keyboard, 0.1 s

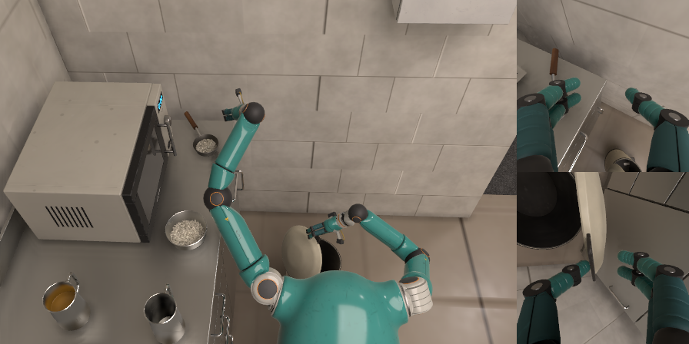R 185 1710 1036, -64 77 9, -73 -56 -41, 35, tips 0 -25 143, 12 27 145, -12 27 145. L -110 1263 1298, -28 64 71, 93 0 37, 59, tips 0 39 146, 12 -37 147, -12 -37 147. Camera 2309, -2 78 62, 100 3 0

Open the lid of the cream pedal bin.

R> a3 r1 s2 l1 z2 thumb 0 -10 5 index 0 7 3 middle 0 7 3
